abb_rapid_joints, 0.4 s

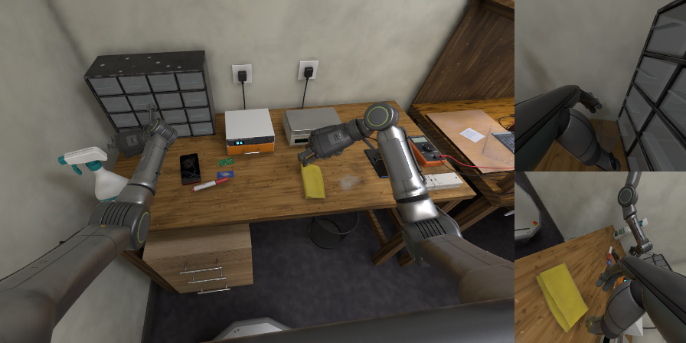R joints 27 27 96 67 -94 -85, 649 -275 103, 41 8 -91, -18 98 0, 61, tips 18 16 148, 28 95 149, 8 95 149, -12 48 79, -25 47 70. L joints 45 6 51 -49 -78 133, 862 394 68, 67 26 -70, 27 -96 -10, 102, tips 18 4 149, 28 -116 149, 8 -116 149, -12 -48 79, -26 -47 71. Torso joints 766. Camera 133 -10 690, 63 -8 -77, -12 -99 0
T_ROB_R: MoveAbsJ [26.9,27.5,96.4,67.4,-93.7,-85.0], vmax, fine, tool0;
T_ROB_R: g_MoveTo 60.6;
T_ROB_R: Set_thumb [18.2,16.5,147.7];
T_ROB_R: Set_index [28.3,94.8,149.2];
T_ROB_R: Set_middle [7.7,94.8,149.1];
T_ROB_R: Set_ring [-11.7,47.9,78.9];
T_ROB_R: Set_little [-25.0,47.0,70.5];
T_ROB_L: MoveAbsJ [45.2,6.5,50.9,-48.6,-77.6,133.0], vmax, fine, tool0;
T_ROB_L: g_MoveTo 102.3;
T_ROB_L: Set_thumb [18.1,4.3,148.6];
T_ROB_L: Set_index [28.1,-115.9,149.5];
T_ROB_L: Set_middle [7.6,-115.7,149.0];
T_ROB_L: Set_ring [-11.7,-47.9,79.0];
T_ROB_L: Set_little [-25.8,-46.9,70.7];
Set_torso [766.2];

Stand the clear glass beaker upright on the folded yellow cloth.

T_ROB_R: g_MoveTo 60.0;
T_ROB_R: Set_thumb [18.3,16.6,147.8];
T_ROB_R: Set_index [28.1,95.0,148.9];
T_ROB_R: Set_middle [7.9,94.8,149.0];
T_ROB_R: Set_ring [-11.7,47.9,79.0];
T_ROB_R: Set_little [-24.7,47.0,70.5];
T_ROB_L: MoveAbsJ [49.2,7.3,39.4,-48.9,-72.6,138.8], vmax, fine, tool0;
T_ROB_L: g_MoveTo 102.7;
T_ROB_L: Set_thumb [18.1,5.1,148.7];
T_ROB_L: Set_index [28.9,-115.6,149.4];
T_ROB_L: Set_middle [7.6,-115.2,149.0];
T_ROB_L: Set_ring [-11.8,-48.2,79.0];
T_ROB_L: Set_little [-25.5,-46.9,70.6];
